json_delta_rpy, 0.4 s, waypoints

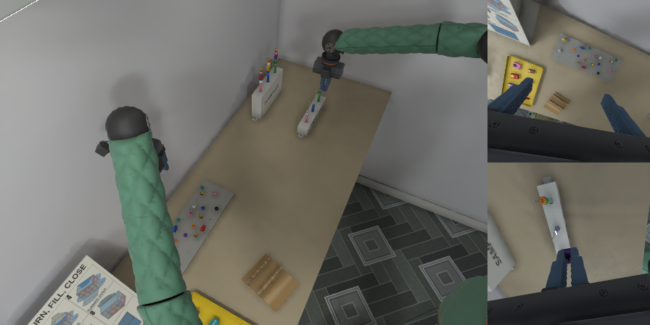R 565 -917 203, 0 1 -100, -99 13 0, 8. L 888 -150 421, 0 0 -100, 0 -100 0, 110. Base. Camera 501 206 1123, 22 -56 -80, -94 -33 -2

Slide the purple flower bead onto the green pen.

{"right": {"position": {"x": 23.3, "y": -79.4, "z": -5.1}, "rotation": {"roll": -0.3, "pitch": -0.1, "yaw": 0.0}}, "left": {"position": {"x": 0.2, "y": -0.1, "z": -0.1}, "rotation": {"roll": -0.1, "pitch": 0.0, "yaw": 0.0}}}
